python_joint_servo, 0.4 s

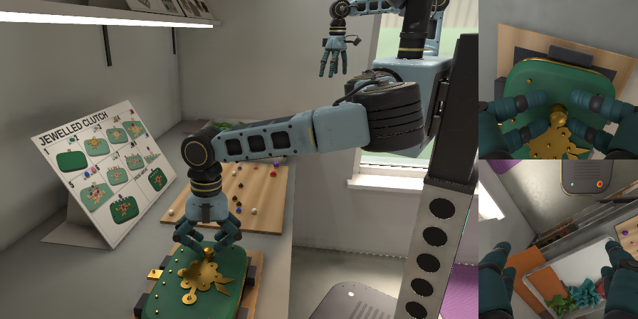R joints -1 140 24 114 -36 85 123, 365 -247 327, 0 0 -100, 0 100 0, 112, tips 19 -66 131, 19 66 131, -19 66 131, -19 -66 131. L joints 77 120 -93 105 -87 75 -155, 235 596 58, 0 0 -100, -75 -66 0, 21, tips 19 19 110, 19 -18 109, -19 -19 109, -19 19 109. Torso joints 626. Base. Camera -167 1001 476, 58 -73 -36, -78 -62 0
right.servo_j([-0.018, 2.449, 0.421, 1.989, -0.632, 1.481, 2.151])
right.gripper.move(0.112)
right.move_thumb(0.019, -0.066, 0.131)
right.move_index(0.019, 0.066, 0.131)
right.move_middle(-0.019, 0.066, 0.131)
right.move_ring(-0.019, -0.066, 0.131)
left.servo_j([1.353, 2.099, -1.628, 1.827, -1.523, 1.302, -2.703])
left.gripper.move(0.021)
left.move_thumb(0.019, 0.019, 0.110)
left.move_index(0.019, -0.018, 0.109)
left.move_middle(-0.019, -0.019, 0.109)
left.move_ring(-0.019, 0.019, 0.109)
torso.move(0.626)
base.move(0.000, 0.000, 0.000)

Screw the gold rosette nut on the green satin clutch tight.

left.servo_j([1.342, 2.084, -1.620, 1.808, -1.516, 1.301, -2.494])
left.gripper.move(0.022)
left.move_index(0.019, -0.019, 0.109)
left.move_middle(-0.019, -0.019, 0.110)
